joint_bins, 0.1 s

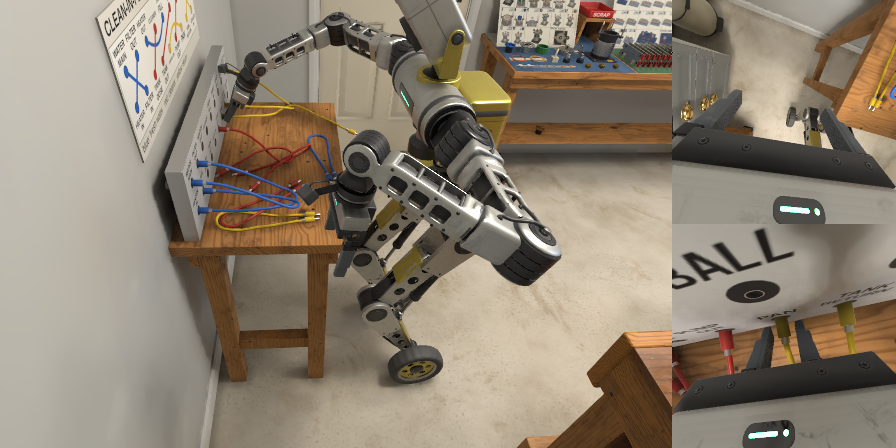R joints 92 63 -108 82 76 -45 33, 580 -417 850, 52 -4 -85, -8 -100 0, 31. L joints 117 91 -94 124 -83 100 -146, 337 380 1012, 20 0 -98, 0 -100 0, 110. Torso joints 356. Base. Camera 442 920 1590, -14 -71 -69, -99 15 4

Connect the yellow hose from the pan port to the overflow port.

130 130 128 131 128 126 127 71 128 128 128 128 128 128 128 255 128 128 128 128
